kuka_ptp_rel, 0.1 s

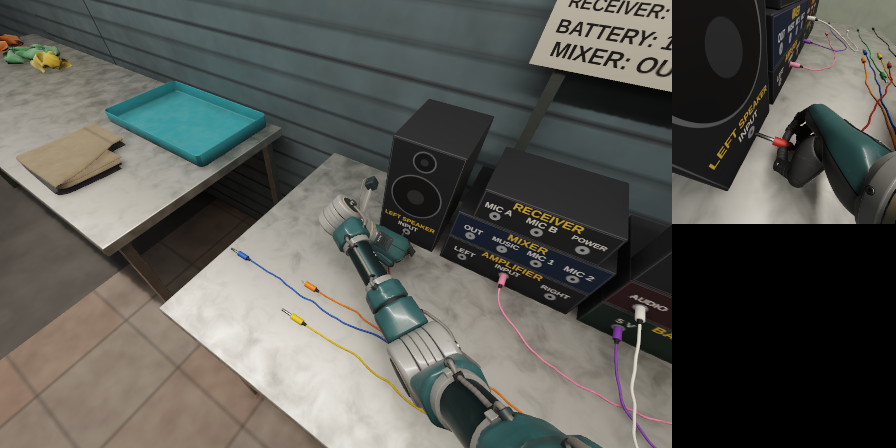R joints 36 -1 -24 62 -33 -112 148, 605 -187 22, 42 -31 -85, -60 -80 0, 3, tips 18 34 106, 18 58 108, 6 46 62, -10 43 56, -22 42 50. Torso joints 711. Base. Camera 133 -6 651, 67 -3 -74, -5 -100 0

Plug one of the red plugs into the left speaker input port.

PTP_REL {A1 0.10, A2 0.13, A3 0.11, A4 -0.19, A5 0.06, A6 0.22, A7 -0.06}
GRIP(0.0)
